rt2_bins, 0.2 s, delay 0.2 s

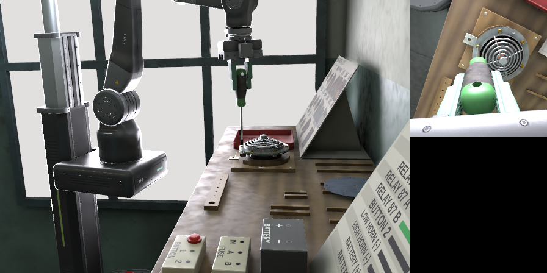R 507 -65 223, 1 1 -100, 74 67 1, 31. Base. Camera 893 -1253 378, -38 90 -23, 93 38 -4

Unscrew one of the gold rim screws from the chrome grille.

0 128 128 132 128 128 151 205 128 128 128
